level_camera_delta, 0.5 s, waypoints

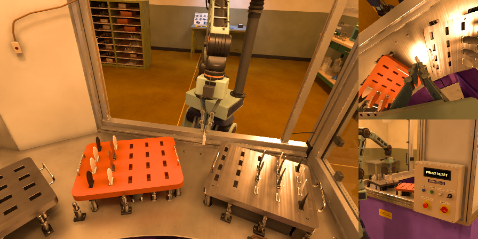R 110 413 597, -5 99 -11, 91 0 -41, 4. Base. Camera 637, 2 54 84, 100 -3 0

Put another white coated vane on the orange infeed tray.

R306502521500475500496 B500500500
